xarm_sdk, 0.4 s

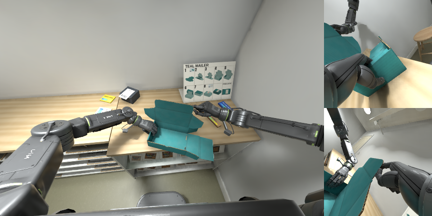R 478 -191 1078, 36 65 -67, 33 59 74, 0, tips 28 65 79, 24 92 102, 4 33 54, -9 32 49, -18 31 46. L 467 43 897, -8 -26 -96, 26 93 -27, 12, tips 13 -29 104, 18 -53 105, 3 -55 105, -11 -55 102, -23 -57 92. Base. Head -3 48. Camera 132 -5 1510, 67 -3 -74, -5 -100 0
right.set_servo_cartesian([478.3, -191.3, 1077.8, 132.2, 0.0, 150.9])
right.set_gripper_position(0)
right.move_thumb(27.5, 65.4, 79.3)
right.move_index(24.1, 92.3, 101.9)
right.move_middle(4.4, 33.4, 54.2)
right.move_ring(-8.6, 31.6, 49.2)
right.move_little(-18.0, 31.5, 45.8)
left.set_servo_cartesian([466.7, 43.5, 896.7, -164.1, -0.2, 164.5])
left.set_gripper_position(126)
left.move_thumb(12.9, -29.5, 103.8)
left.move_index(17.7, -53.2, 104.7)
left.move_middle(3.3, -54.9, 104.8)
left.move_ring(-10.7, -55.1, 102.0)
left.move_little(-23.1, -56.5, 91.9)
base.move(0.0, 0.0, 0.0)
head.move(-3.0, 48.0)

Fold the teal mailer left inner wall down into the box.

right.set_servo_cartesian([478.5, -191.4, 1077.6, 132.2, 0.0, 150.9])
right.move_thumb(27.6, 65.7, 79.4)
right.move_index(24.0, 92.6, 102.3)
right.move_middle(4.4, 33.4, 54.1)
right.move_ring(-8.6, 32.5, 49.1)
right.move_little(-17.8, 31.3, 46.4)
left.set_servo_cartesian([467.2, 46.5, 893.8, -164.0, -0.2, 164.5])
left.set_gripper_position(5)
left.move_thumb(15.8, -56.6, 89.7)
left.move_index(16.7, -38.3, 99.0)
left.move_middle(3.3, -46.9, 101.9)
left.move_ring(-10.1, -50.5, 100.7)
left.move_little(-22.6, -52.5, 90.9)
base.move(0.1, -0.2, 0.0)
head.move(-3.1, 48.0)
